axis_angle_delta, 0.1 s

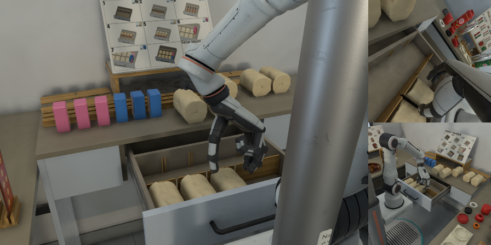R 380 -14 109, -26 20 -95, 0 -98 -21, 83, tips 21 14 177, 34 119 178, 9 119 178, -14 57 94, -30 55 85. Base. Camera -231 335 583, 85 -30 -44, -34 -94 -1

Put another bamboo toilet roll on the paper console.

position: -0.3 0.0 -1.0; rotation: -0.16 -0.83 -0.53 0.1; gripper: 8.3; thumb: 0.0 0.0 0.0; index: 0.0 0.0 0.0; middle: 0.0 0.0 0.0; ring: 0.0 0.0 0.0; little: 0.0 0.0 0.0
base: 0.0 0.0 0.0
